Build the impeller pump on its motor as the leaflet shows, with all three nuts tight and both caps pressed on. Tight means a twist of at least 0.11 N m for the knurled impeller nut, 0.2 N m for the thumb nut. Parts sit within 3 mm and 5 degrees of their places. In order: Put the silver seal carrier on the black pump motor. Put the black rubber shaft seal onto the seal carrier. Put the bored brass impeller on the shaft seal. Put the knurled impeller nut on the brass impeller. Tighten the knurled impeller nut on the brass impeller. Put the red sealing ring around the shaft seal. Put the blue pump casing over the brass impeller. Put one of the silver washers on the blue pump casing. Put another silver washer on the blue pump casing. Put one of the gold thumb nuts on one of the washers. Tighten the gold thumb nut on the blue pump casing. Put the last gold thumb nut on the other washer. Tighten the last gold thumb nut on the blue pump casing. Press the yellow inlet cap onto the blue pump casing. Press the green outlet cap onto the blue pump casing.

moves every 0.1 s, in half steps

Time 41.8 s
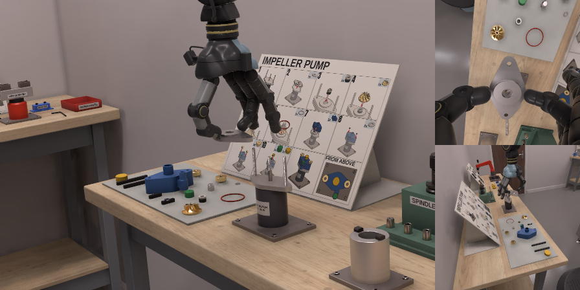C514 R500577583500600500576500565048t500463660i530594676m500535662r470594676e428422615

R514498436500524498500
R511496449500520500500
R507496467500512500500
R502498484498506500500
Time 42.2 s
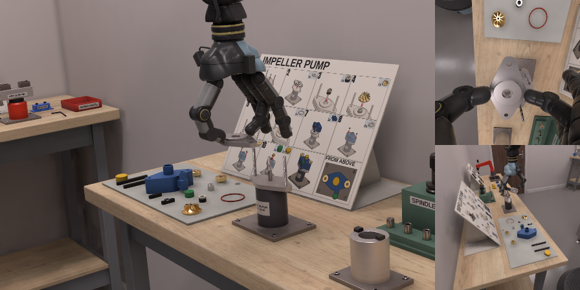C514 R502577574500600500583500555048t500463660i530594676m500535662r470594676e429425610

hold
hold
hold
R508498499
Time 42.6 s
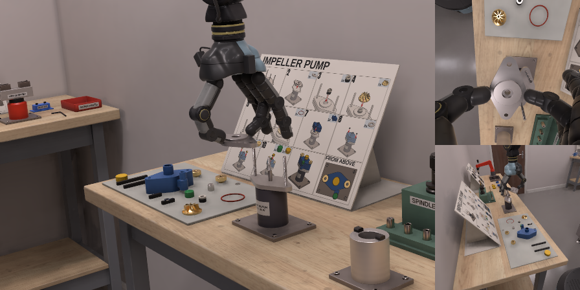C514 R502577573500600500584500555048t500463660i530594676m500535662r470594676e429425611

R518500498
R526504495e514518503
R528506495
R530504495
